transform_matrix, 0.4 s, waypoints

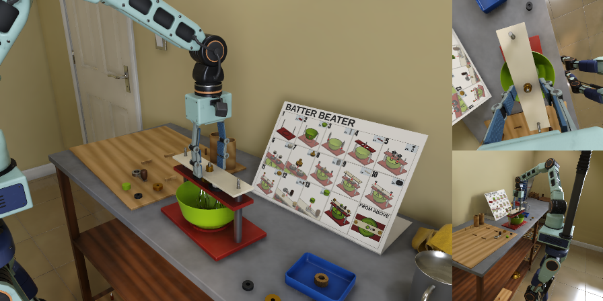R 466 -285 177, 0 0 -100, -99 10 0, 59. Base. Camera -59 -905 559, 63 67 -39, 73 -68 0
matrix: -0.100 -0.995 0.001 0.466 -0.995 0.100 0.005 -0.285 -0.005 0.000 -1.000 0.177; gripper: 0.059
base: 0.000 0.000 0.000

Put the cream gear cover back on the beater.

matrix: -0.100 -0.995 0.001 0.466 -0.995 0.100 0.005 -0.285 -0.005 0.000 -1.000 0.175; gripper: 0.078
